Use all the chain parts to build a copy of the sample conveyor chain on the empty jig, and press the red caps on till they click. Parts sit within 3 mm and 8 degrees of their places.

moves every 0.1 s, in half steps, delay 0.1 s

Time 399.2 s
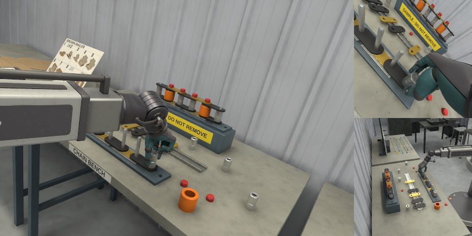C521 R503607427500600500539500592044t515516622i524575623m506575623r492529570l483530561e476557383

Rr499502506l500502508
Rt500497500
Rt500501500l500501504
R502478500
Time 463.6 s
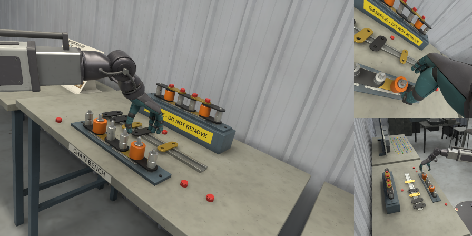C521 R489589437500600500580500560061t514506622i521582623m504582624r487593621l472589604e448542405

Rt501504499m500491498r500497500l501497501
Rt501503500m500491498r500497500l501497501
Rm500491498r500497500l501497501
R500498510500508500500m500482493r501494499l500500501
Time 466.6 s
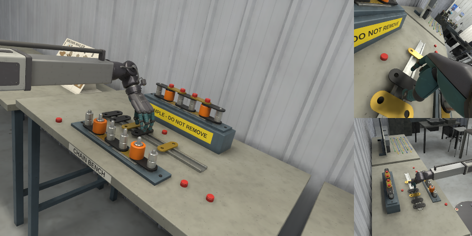C521 R486612492505600506579500438029t515510622i521581622m505529574r487582619l472585605e445563482

R500520500
R500506500
hold
hold
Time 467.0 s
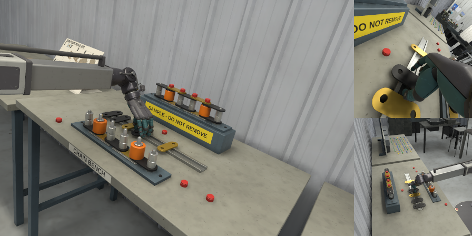C521 R486616492505600506579500438029t515511622i521581622m505529574r487582619l472585605e445565482

Rt500501500i500493501r500493500
Rt501508500i500492501r500487500
Rt500518500i500492501
Rt500516500i500489500
Rt499514499i500487499r500496500
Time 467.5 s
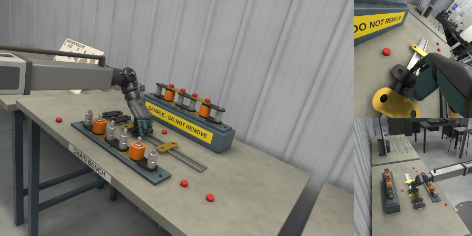C521 R486616492505600506579500438018t516518623i521574624m505529574r487571620l472585605e445565482

Rt499520496i499482497r500493499
Rt499528493r501490498
Rt500535488r501488497
Rt501542484r501487497
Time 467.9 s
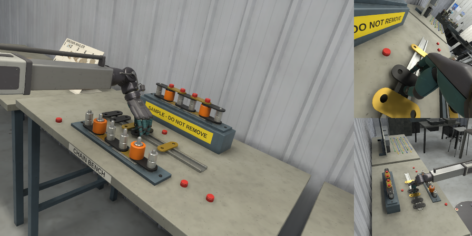C521 R486616492505600507579500438017t515519624i521572624m505529574r487570620l472585605e445565482

Rt502545481r501486496
Rt502545479r502484495
hold
R502498498
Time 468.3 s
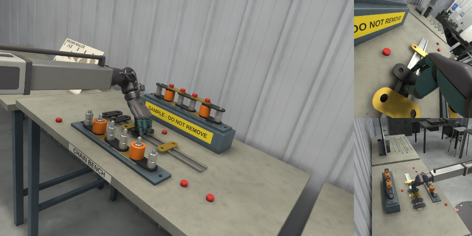C521 R486616492505600506579500438014t515523623i520576624m505529574r487572620l472585605e445565482

R502488498
R500474498502496500500
R492456496502476500500t499506499r500495499
R482444490500456500500t498509498
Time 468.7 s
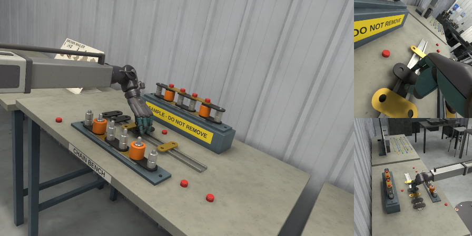C521 R485611492505600507583500444015t515523623i520577624m505529574r487573620l472585605e443561480

R466448484500448500500t498511499
R454458480500446500500t499519498r501494499
R446466478500444500500t501525496i500486498
R444470476500444500500t503526495
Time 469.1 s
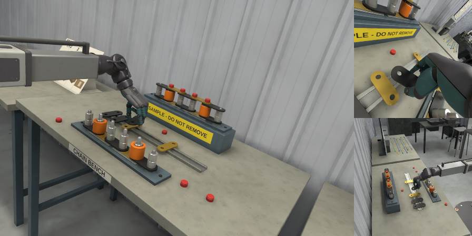C521 R476602488502600508598500482017t512518625i521571624m505529574r487571620l472585605e433553465

R444472476502444500500
R444474476502446500500
R444474476500446502500
R444474476500444502500
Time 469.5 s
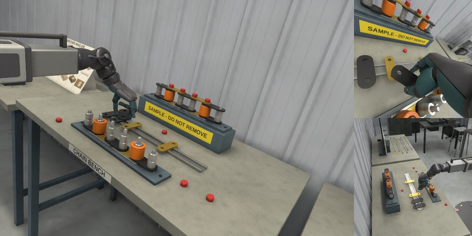C521 R463596483499600508597499524017t513519625i521572624m505529574r488572620l472585605e423548448

R444474476502444502500
R444476476502446500500
R444476476500446500500
R444482476500444502500
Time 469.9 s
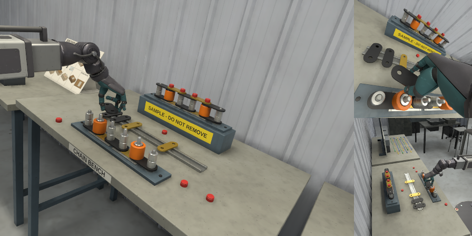C521 R450591478497600507579499561017t513519625i521572624m505529574r488572620l472585605e417544435

R452500480500446502500
R462514484500452502500
R480514492500470504500
hold
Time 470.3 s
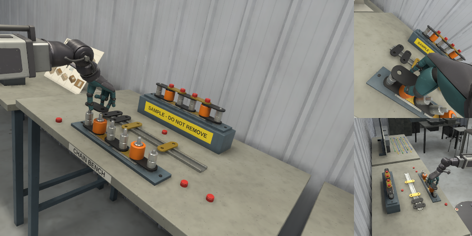C521 R441592474494600505555499584017t513519625i521573624m505529574r488572620l472585605e416545427

R502502500500498502500
hold
hold
R502498500
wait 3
R502502500500504502500
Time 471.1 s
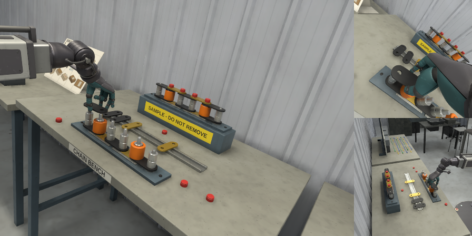C521 R441592474494600505554499584017t513519625i521573624m505529574r488572620l472585605e416545427

R502506502500510504500
R504506502500512502500
R504506502500510502500
R502506502
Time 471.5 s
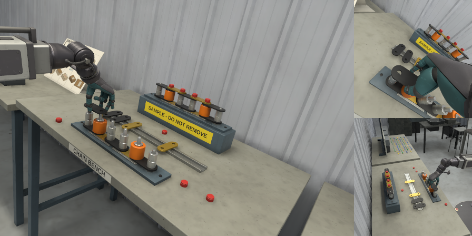C521 R441593475492600506559500580017t513519625i521573624m505529574r488572620l472585605e416546428

R502508500
R502508500
R502508500
R502510500
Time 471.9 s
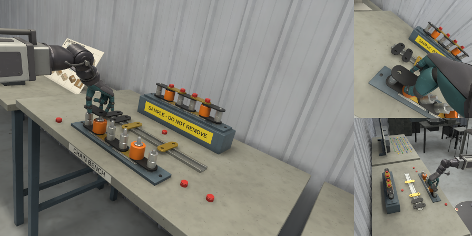C521 R441595475492599506560500580017t513519625i521573624m505529574r488572620l472585605e416548428

R502512498
R502514500
R502514500
R502510500
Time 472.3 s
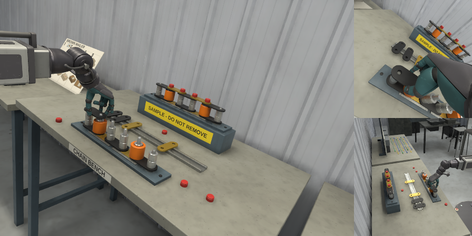C521 R441598475492599506560500580017t513519625i521573624m505529574r488572620l472585605e416550428

R502508500
R502506500
R502506500
hold
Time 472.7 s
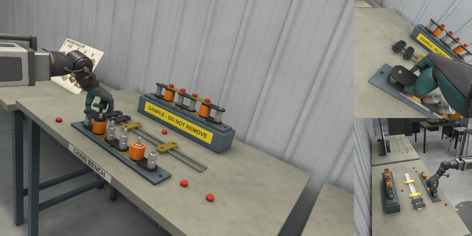C521 R441600475492599506560500580017t513519625i521572624m505529574r488572620l472585605e416552428

hold
R502502500t501500499i500505500r500508500
Rt503483498i500511500r500515500
Rt505476498i500514499r501515499
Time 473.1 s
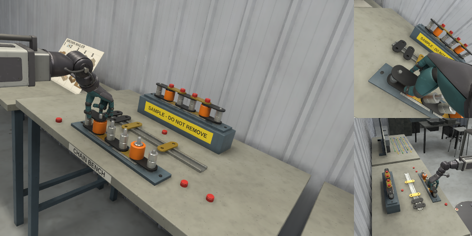C521 R441600475492599506560500580021t514517624i521577624m505529574r488578620l472585605e416552428

Rt505479498i500510499r500509499
R502502500t500498499i500501500r500499500
Rt498509499i500497500r499496500
R502500500t497512500i500496500
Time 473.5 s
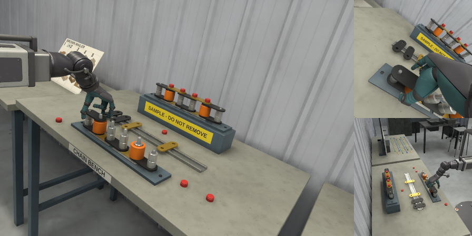C521 R441601475492599506560500580038t517503623i521584623m505529574r488584620l472585605e416552428

Rt498508499i500498500r500498500
Ri500499500r500499500
hold
hold
R504476504500522500500
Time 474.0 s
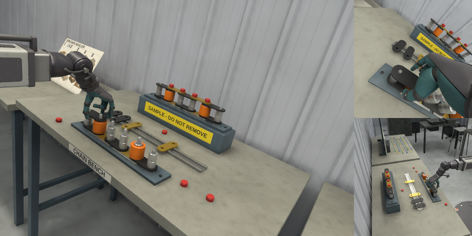C521 R441600475492599506560500580029t515511622i521582623m505529574r487582620l472585605e416552428

R506456510500544500500
R510462526500552500500
R518478542500554500500
R522496552500554498500
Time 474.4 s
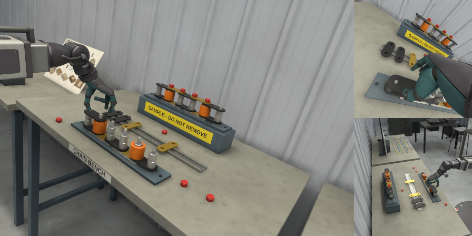C521 R443593480494599509585501553029t515511622i521582623m505529574r487582620l472585605e411546437

R522508552498554498500
R522516552498554500500
R522520552500552500500
R522522552500552498500
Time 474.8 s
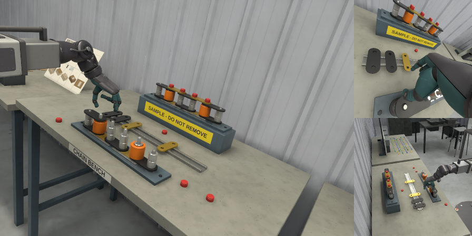C521 R447596489497600509598501521029t515511622i521582623m505529574r487582620l472585605e410547451

R522522552498552498500
R522520552498552500500
R522520550500552500500
R522522550500554500500
